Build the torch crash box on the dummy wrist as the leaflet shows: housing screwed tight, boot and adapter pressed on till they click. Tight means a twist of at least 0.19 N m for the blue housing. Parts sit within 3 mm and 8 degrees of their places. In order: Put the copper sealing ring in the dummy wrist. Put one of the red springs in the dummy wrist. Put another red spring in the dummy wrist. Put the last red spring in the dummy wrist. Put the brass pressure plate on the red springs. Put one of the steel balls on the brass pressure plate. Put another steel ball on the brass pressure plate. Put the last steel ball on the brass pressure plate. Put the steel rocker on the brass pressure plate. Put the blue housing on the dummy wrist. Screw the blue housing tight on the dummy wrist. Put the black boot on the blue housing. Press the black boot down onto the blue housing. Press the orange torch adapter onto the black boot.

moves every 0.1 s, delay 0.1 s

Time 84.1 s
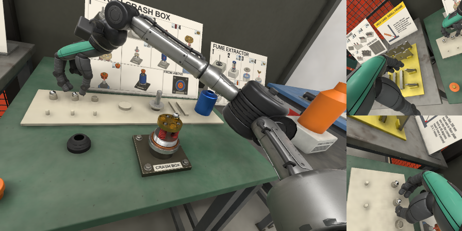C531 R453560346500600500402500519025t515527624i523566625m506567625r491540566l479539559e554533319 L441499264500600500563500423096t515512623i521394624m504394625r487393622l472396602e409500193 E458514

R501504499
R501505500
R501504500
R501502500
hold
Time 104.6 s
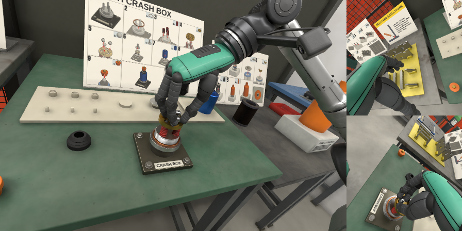C531 R517541309500600500405500468008t516534624i524556625m506557624r490542560l479540554e607534297 L441498264500600500563500423096t515512623i521394624m504394625r487393622l472396602e410499194 E458514

Rt500498500i500503500m500503500
Rt500498500m500503501
Rt500499500i500503500m500503501r500500502l500500501
R501499500l500500502
R501496500r500500503
R500493500l500500502
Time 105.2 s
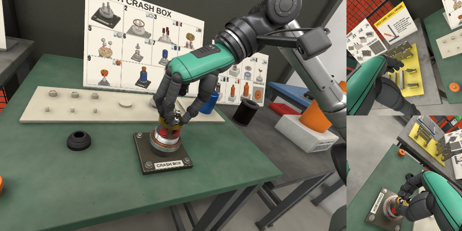C531 R517541309500600500405500468015t516531624i524561625m506561625r490542561l478540555e607534296 L441498264500600500563500423096t515512623i521394624m504394625r487393622l472396602e410499194 E458514

R499489500t499500500r500500502
R500486500r500500502l500500502
R500487500
R500490499r500499501
Rr500499501l500499501
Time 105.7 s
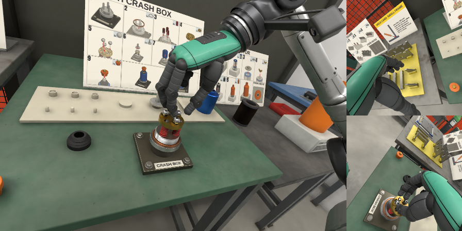C531 R517537309500600500405500469016t515531624i524562625m506562625r490542564l478540558e605533299 L441498264500600500563500423096t515512623i521394624m504394625r487393622l472396602e410499194 E458514

R500498500
Rr500499501
Rl501500501
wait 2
R501500499
hold
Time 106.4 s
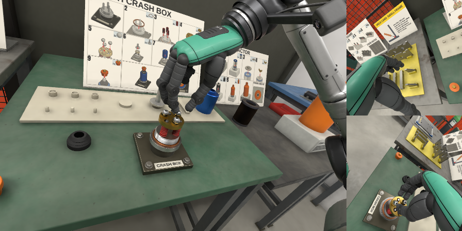C531 R517535309500600500405500468016t515531624i524562625m506562625r490540566l479539560e604533299 L441498264500600500563500423096t515512623i521394624m504394625r487393622l472396602e410499194 E458514

hold
hold
R499499506500501500500t500495500i500506500m500506500
R499498513500502500500t500493500i500508500m500508500
R497499520500503500500
R495499526501504500500m500503500
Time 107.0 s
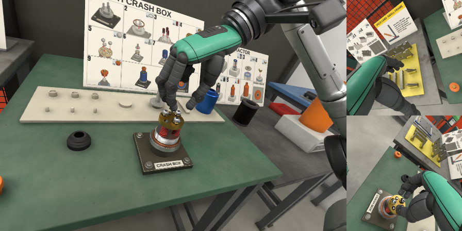C531 R517534312500600500405500470024t515528624i524566625m506567625r490540566l479539560e603533300 L441498264500600500563500423096t515512623i521394624m504394625r487393622l472396602e410499194 E458514

R493500531501505500500
R492502535500506500500
R493503536500506500500
R494502536501506500500
R494500535501506500500
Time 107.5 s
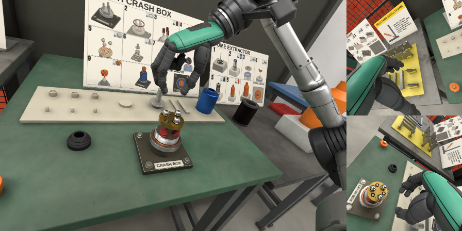C531 R513535329500600500402500479030t515524624i524570625m506570625r490540566l479539560e597533305 L441498264500600500563500423096t515512623i521394624m504394625r487393622l472396602e410499194 E458514

R494498535501506500500
R494497536501506501500e484494509
R495499536501506501500
R495504534501505500500
R496512530
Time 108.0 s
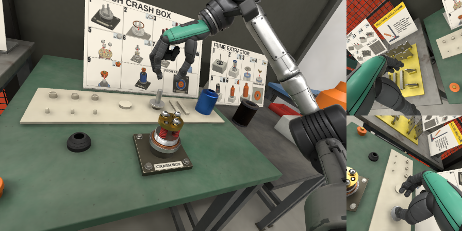C531 R510535348500600500401500489030t515524624i524570625m506570625r490540566l479539560e589532310 L441498264500600500563500423096t515512623i521394624m504394625r487393622l472396602e410499193 E458514

R496519522501501500500
R498524514
R499521507
R500516502
R500509500
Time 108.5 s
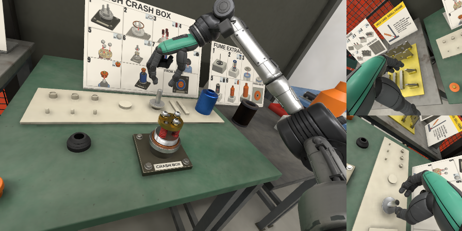C531 R508545359500600500400500492030t515524624i524570625m506570625r490540566l479539560e585534312 L441499264500600500563500423096t515512623i521394624m504394625r487393622l472396602e410500193 E458514

hold
hold
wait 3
R500500500
R500502500
R500504500
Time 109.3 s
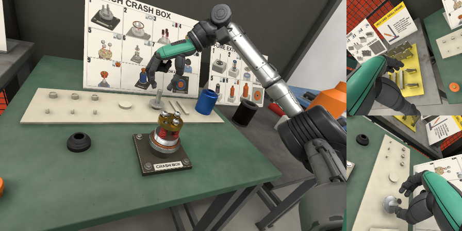C531 R508548359500600501400500492030t515524624i524570625m506570625r490540566l479539560e586535312 L441499264500600500563500423096t515512623i521394624m504394625r487393622l472396602e410500193 E458514

R500506500
R500506501
R500506501
R500505500
R500505499
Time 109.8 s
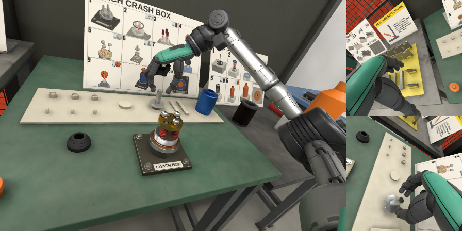C531 R508551359500600501400500492030t515524624i524570625m506570625r490540566l479539560e587535311 L441499264500600500563500423096t515512623i521394624m504394625r487393622l472396602e410500193 E458514

R500505500
R500504500
R501503500
R501502500
hold
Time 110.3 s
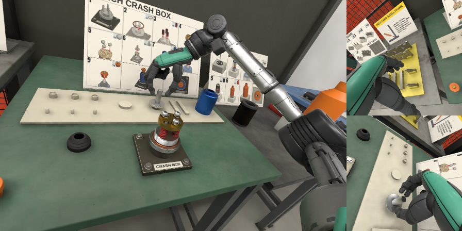C531 R508553359500600501400500492030t515524624i524570625m506570625r490540566l479539560e587536311 L441499264500600500563500423096t515512623i521394624m504394625r487393622l472396602e410500193 E458514

hold
Rt500502500i500498500m500498500
Rt500506500i500495500m500495500
Rm500495500
Rt500505500i499495500m500495500
Rt500504500i499495500m500495500
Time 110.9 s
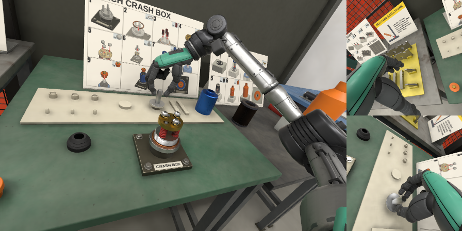C531 R508554359500600501400500492020t515530624i524565625m506565625r490540566l479539560e588536311 L441499264500600500563500423096t515512623i521394624m504394625r487393622l472396602e410500193 E458514

Rt500504500i500495500m500495500
Rt500504500i500495500m500495500
Rt500504500i500495500m500495500
Rt500504500i500499500m500495500
Rt500502499i500498499m500499499
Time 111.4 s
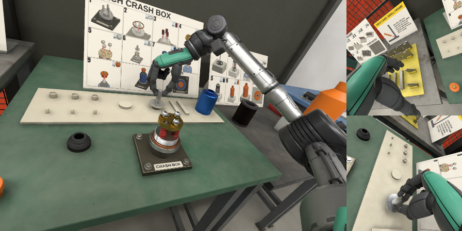C531 R508554359500600501400500492010t515534625i524560626m506558626r490540566l479539560e588536311 L441499264500600500563500423096t515512623i521394624m504394625r487393622l472396602e410500193 E458514

Rt501506498i499496498m500498498r500501499l500500499
Rr500500497l500500497
Ri499496499
Rr500500497
Rr500500497l500500498
hold
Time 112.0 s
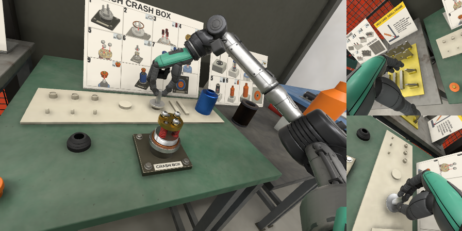C531 R508554359500600501400500492009t515534624i524559626m507558625r490540563l479539557e588536311 L441499264500600500563500423096t515512623i521394624m504394625r487393622l472396602e410500193 E458514

Rr500501498l500501498
Rt501506498l500501498
R500497500t501508498i499495499m500497499r500501498
R500493500r499501498l500501498
R500489499i499494498r499501497l500501498
R500487499m499496499l500501498e498493501
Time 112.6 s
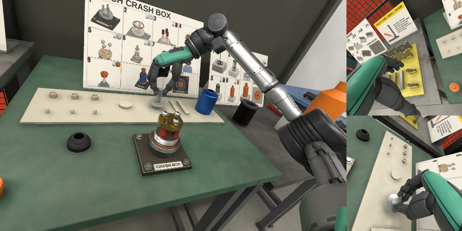C531 R508553359500600501400500492009t515535624i524559626m507558625r490541559l478541554e587536311 L441499264500600500563500423096t515512623i521394624m504394625r487393622l472396602e410499193 E458514

R499484499t501509497m499496498r500501498
R499481500t501510497l500500499
R499481500r500501499
R501483499i499494498m500498499
R501487499
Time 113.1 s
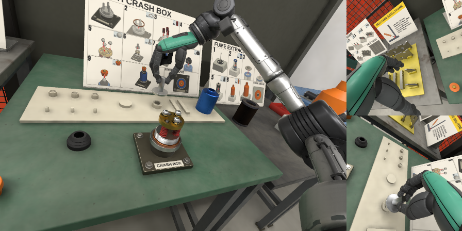C531 R508543359500600501400500492008t515535624i524559626m506556624r490543556l478542551e585532312 L441498264500600500563500423096t515512623i521394624m504394625r487393622l472396602e410499193 E458514

R500491499
R499495500
hold
hold
R501494498
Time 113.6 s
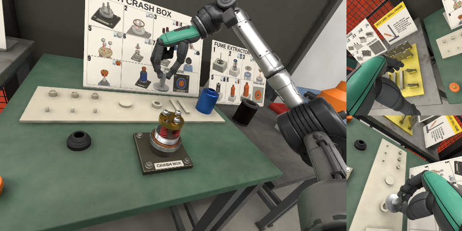C531 R508540359500600501400500492007t515535624i524559626m506557625r490543556l478542551e583531312 L441498264500600500563500423096t515512623i521394624m504394625r487393622l472396602e410499193 E458514

R501489496
R501482494
R500477492
R501476488500501500500
R503480483
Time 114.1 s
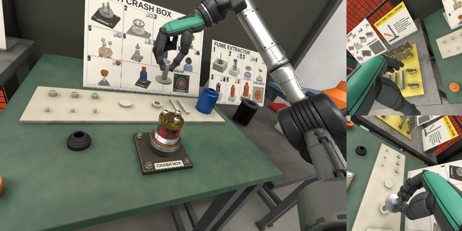C531 R508532356500600501400500492007t515535624i524559626m506557625r490543556l478542551e582529312 L441498264500600500563500423096t515512623i521394624m504394625r487393622l472396602e410499193 E458514

R504485478499501500500
R504489474499501500500
R504491472i498493498
R504491471500501500500
R505490471499502500500
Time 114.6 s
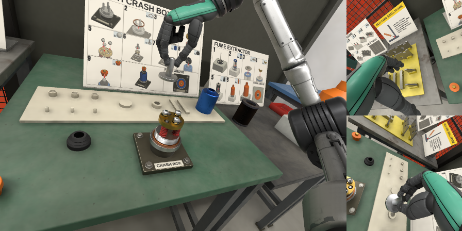C531 R510526345500600500400500494007t515535624i524559626m506557625r490543556l478542551e587528310 L441498264500600500563500423096t515512623i521394624m504394625r487393622l472396602e410499193 E458514

R505490471
R505493470500501500500e514498492
R504496469500501500500
R505498470499502500500
R507499471
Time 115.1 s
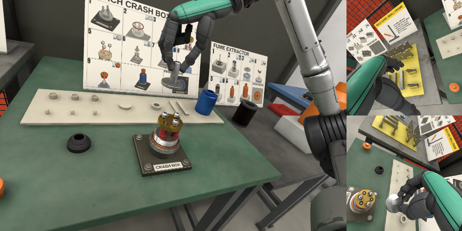C531 R512524330500600501400500496008t515535624i524559626m506557625r490543556l478542551e593529307 L441499264500600500563500423096t515512623i521394624m504394625r487393622l472396602e410500193 E458514

R507498471499501500500m500499500
R506498472500501500500
R504504477500501500500
R502509485
R501512493
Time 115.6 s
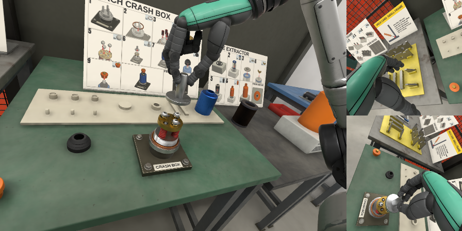C531 R515525315500600500400500499008t514536624i524559626m506557625r490543556l478542551e599531303 L441499264500600500563500423096t515512623i521394624m504394625r487393622l472396602e410500194 E458514

R501511498
R500506499
hold
hold
hold
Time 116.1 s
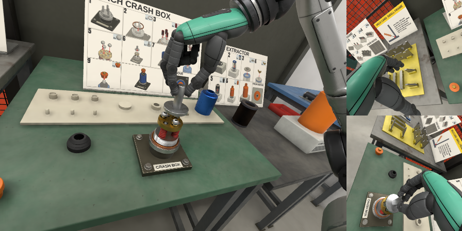C531 R515529313500600500400500499008t514536624i524559626m506557625r490543556l478542551e602532301 L441499264500600500563500423096t515512623i521394624m504394625r487393622l472396602e410500193 E458514

R501500500
R501500501500500501500
R501500501500500502500
R501500501500500503500i498492497
R501501501499500503500
R501502502499500503500
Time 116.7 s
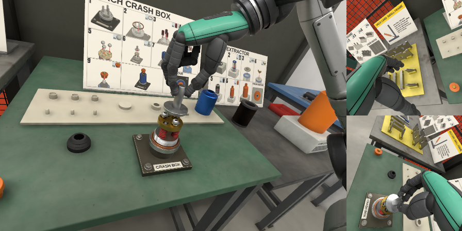C531 R515529314497600499400497499008t514536624i523559626m506557625r490543556l478542551e604533299 L441499264500600500563500423096t515512623i521394624m504394625r487393622l472396602e410500193 E458514

R500503501
R500503500
R500503500
R500503500
R500503499
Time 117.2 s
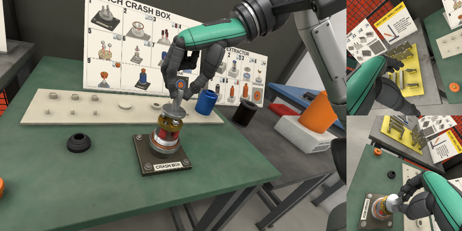C531 R515531315495600499400495499008t514536624i523559626m506557625r490543556l478542551e606534298 L441499264500600500563500423096t515512623i521394624m504394625r487393622l472396602e410500193 E458514

R499503499
R499503500
R500502500
R500499500
hold
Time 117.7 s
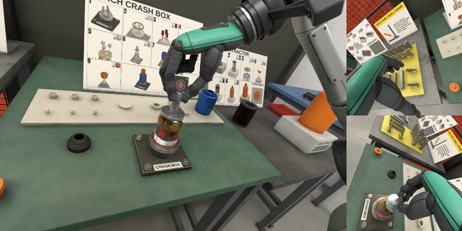C531 R515532315495600499400495499007t514536624i523559626m506557625r490543556l478542551e606534297 L441499264500600500563500423096t515512623i521394624m504394625r487393622l472396602e410500194 E458514

hold
hold
hold
hold
hold
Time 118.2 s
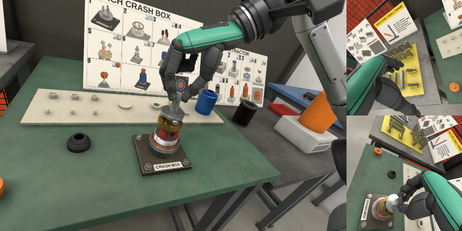C531 R515532315495600499400495499008t514536624i523559626m506557625r490543556l478542551e606534298 L441499264500600500563500423096t515512623i521394624m504394625r487393622l472396602e410500193 E458514

hold
hold
hold
R501499499
hold
R501500499
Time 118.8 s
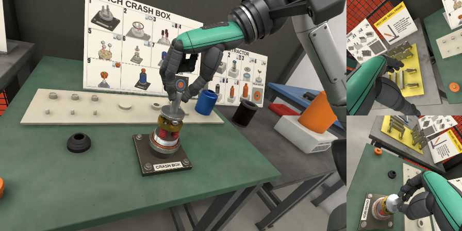C531 R515532314495600499400495499008t514536624i523559626m506557625r490543556l478542551e606534297 L441499264500600500563500423096t515512623i521394624m504394625r487393622l472396602e410500193 E458514

hold
R500501499
R500501500
R500499500
hold
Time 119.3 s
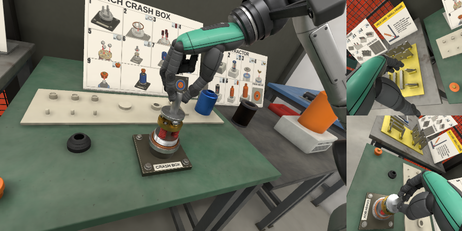C531 R515532314495600499400495499008t514536624i523559626m506557625r490543556l478542551e606534297 L441499264500600500563500423096t515512623i521394624m504394625r487393622l472396602e410500194 E458514

hold
hold
hold
hold
Rt502508498
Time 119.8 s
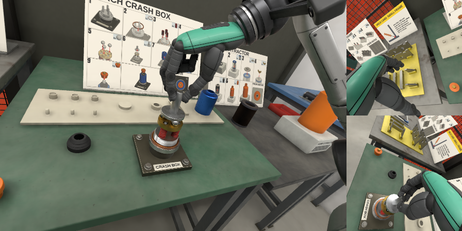C531 R515532314495600499400495499008t514536624i523559626m506557625r490543556l478542551e606534297 L441499264500600500563500423096t515512623i521394624m504394625r487393622l472396602e410500193 E458514

R501500500t501504499i500497499m500499500
Rt500499500i500501500m500501500
hold
Rt500498500i499502500m500502500
Rt500498500i500502500m500503500
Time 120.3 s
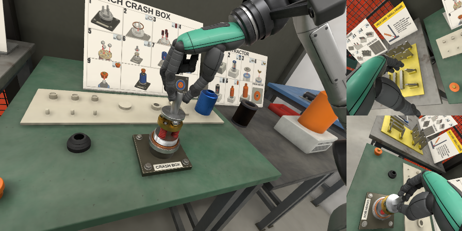C531 R515532314495600499400495499010t514534624i524561626m506558625r490543556l478542551e606534297 L441499264500600500563500423096t515512623i521394624m504394625r487393622l472396602e410500193 E458514

Rt500496500i500504500m500505500
Rt501491500i500508500m500510500r500499502l501498502
Rt501490500i500509499m500511500r500498506l500499503
Rr500499504l501498506
hold
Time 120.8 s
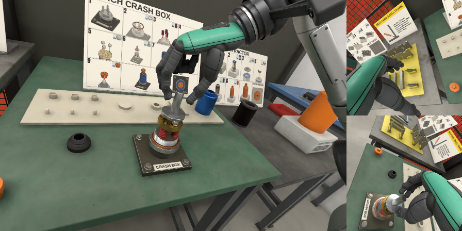C531 R515532314495600499400495499030t515524624i523570625m506569625r490541560l478540554e606534297 L441499264500600500563500423096t515512623i521394624m504394625r487393622l472396602e410500193 E458514

Ri500501500m501501500r500500502l500500503
Rl500500502
R500498500r500500502
R500495500r500500502
R500491500501500499500r500500502l501500501
R500487500501500498500r500500502
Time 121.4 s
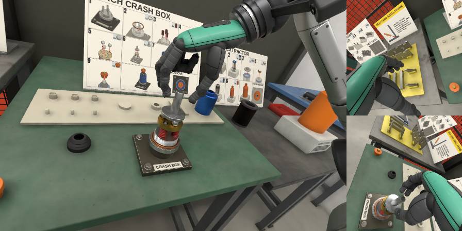C531 R515531314495600499400495499034t515522624i523572625m507571625r490541563l478539559e606534298 L441499264500600500563500423096t515512623i521394624m504394625r487393622l472396602e410500193 E458514

R499485500501501497500
R499486499r500499501
R500488499500500498500r500499501
R501491499
R501494500
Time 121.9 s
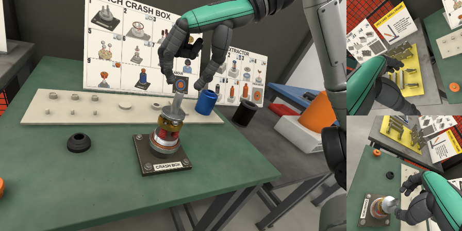C531 R515525314499600500400499500035t515522624i523572625m507571625r490540566l479539559e601532302 L441499264500600500563500423096t515512623i521394624m504394625r487393622l472396602e410500193 E458514

hold
hold
R503500505t500498500i500501500m500502500
R507500512501501499500t500493500i500507500m500507500
R512500520t500487500i500512500m500513500
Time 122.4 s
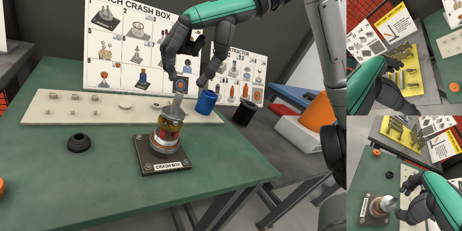C531 R516523316499600500400499500036t515521624i523572625m507573625r490540566l479539559e600531303 L441499264500600500563500423096t515512623i521394624m504394625r487393622l472396602e410500194 E458514

R516500524500501500500t500484500i500516500m500516500
R519501529500501500500t500484500i500515500m500515500
R520501532500502500500
R519502533
R518501533501502500500
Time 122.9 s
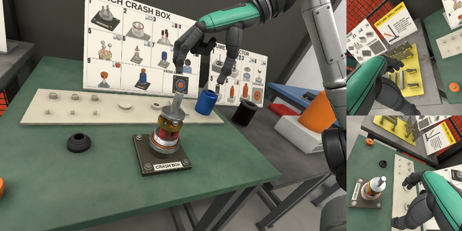C531 R524524329500600500400500502075t515502624i523592625m507592625r490540566l479539559e601532301 L441499264500600500563500423096t515512623i521394624m504394625r487393622l472396602e410500193 E458514

R519500533501502499500
R519500534
R519502535501501499500
R518503536501502500500
R518504535501502500500
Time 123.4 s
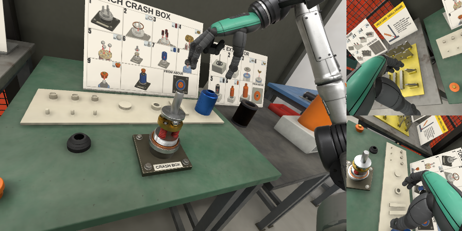C531 R535525349500600500400500505078t515500624i523593625m507593625r490540566l479539559e599532303 L441499264500600500563500423096t515512623i521394624m504394625r487393622l472396602e410500193 E458514

R517505534500502499500e491495506
R517507532500502499500
R517509530501502500500
R517514528501502500500
R516517525
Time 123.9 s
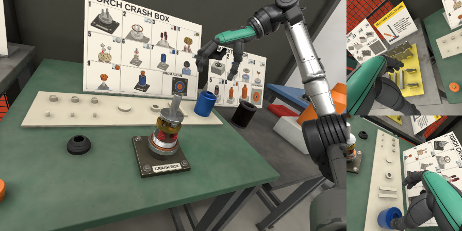C531 R544530367500600500400500508078t515500624i523593625m507593625r490540566l479539559e594532307 L440500265500600500564500423096t515512623i521394624m504394625r487393622l472396602e409500194 E458514

R512522517
R508525508
R504522502
R501517500
R499509500
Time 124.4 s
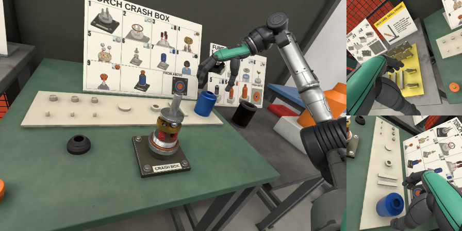C531 R549542373500600500400500509078t515500624i523593625m507593625r490540566l479539559e595534307 L440500264500600500564500423096t515512623i521394624m504394625r487393622l472396602e409500193 E458514

R500503500500501500500
hold
hold
R500500500
R500502501
R501504502
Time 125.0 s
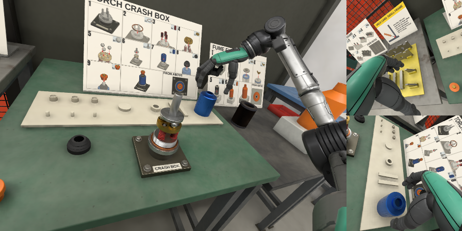C531 R549543373500600501401500510078t515500624i523593625m507593625r490540566l479539559e596535306 L440500264500600500564500423096t515512623i521394624m504394625r487393622l472396602e409500193 E458514

R501506502
R501506501
R500505500
R500505501
R500506501
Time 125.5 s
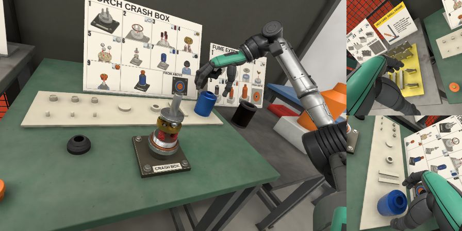C531 R549546374500600500400500510078t515500624i523593625m507593625r490540566l479539559e597536305 L440500265500600500564500423096t515512623i521394624m504394625r487393622l472396602e409500193 E458514

R501506500
R501505500
R500505500
R500506500
R500506500
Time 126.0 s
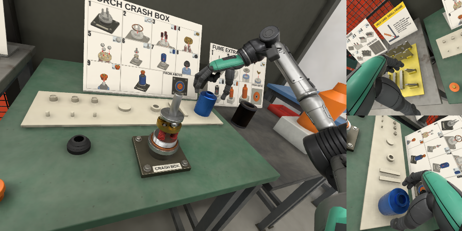C531 R549549374500600500401500510078t515500624i523593625m507593625r490540566l479539559e598536305 L440500264500600500564500423096t515512623i521394624m504394625r487393622l472396602e409500193 E458514

R500505499
R500505499
R501505499
R501506500
R500505500
